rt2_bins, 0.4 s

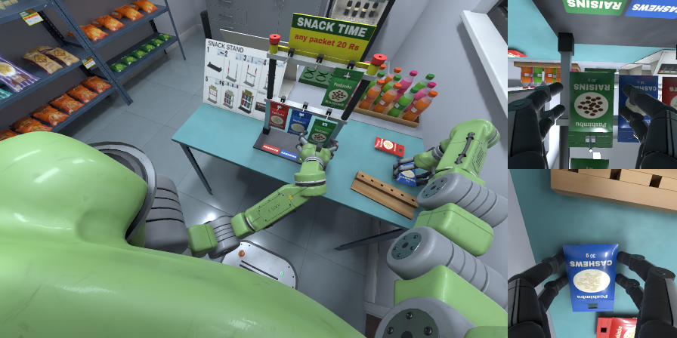R 663 -427 16, 0 0 -100, 0 100 0, 70, tips 19 -45 146, 18 41 147, -18 42 147, -18 -44 147. L 579 -26 144, 94 2 -34, -3 100 0, 83, tips 18 50 147, 18 -49 147, -18 -50 147, -18 50 147. Base. Camera 96 25 644, 47 21 -86, 40 -92 0

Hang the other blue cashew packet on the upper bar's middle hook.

0 128 128 128 128 128 128 143 128 128 128 128 128 128 128 128 128 128 128 128 116 127 133 128 128 128 87 128 128 128 128 128 128 128 128 128 128 128 128 128 128 128
